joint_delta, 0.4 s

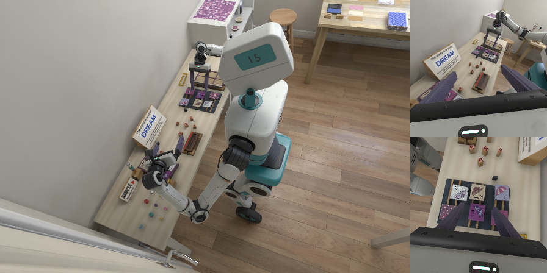R joints 54 52 -38 92 -86 99 -60, 476 -248 73, -3 46 -89, 100 5 0, 80. L joints 24 44 28 119 -69 105 -4, 378 251 256, 30 -83 -47, -82 -47 31, 128. Torso joints 330. Base. Camera -103 641 1181, 30 -44 -85, -91 -39 -12

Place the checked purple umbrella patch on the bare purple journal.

R457505492500482456482487 B500500500
